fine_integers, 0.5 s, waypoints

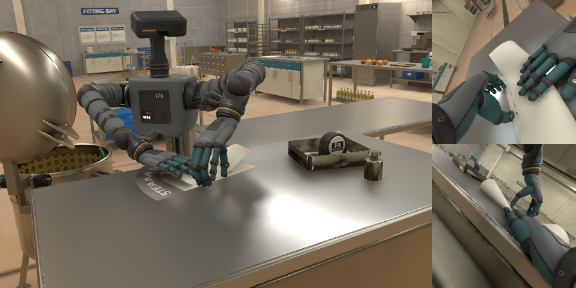R 498 266 1114, 12 48 -87, 29 82 50, 30, tips 55 104 75, 27 144 96, 5 154 102, -17 145 97, -40 123 85. L 566 378 1185, 6 9 -99, -90 44 -2, 59, tips 14 -11 124, 21 -84 125, 4 -85 125, -13 -85 122, -27 -86 110. Camera 1368 670 1509, -91 -32 -28, -32 95 -4
49751,26635,111400,4925,29586,7969,2993,5523,10377,7453,2657,14386,9627,454,15353,10184,-1731,14513,9704,-3951,12254,8463,56645,37799,118511,-16089,25826,626,5876,1413,-1058,12433,2093,-8397,12523,390,-8472,12506,-1281,-8534,12192,-2738,-8646,10961

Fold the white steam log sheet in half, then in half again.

50127,27451,111423,4819,29623,7800,2976,5588,10342,7450,2663,14342,9611,480,15289,10211,-1727,14510,9707,-3952,12245,8572,56551,37898,118253,-16094,25843,618,6315,1644,-579,12428,2070,-8436,12520,386,-8475,12501,-1286,-8482,12190,-2736,-8642,10963
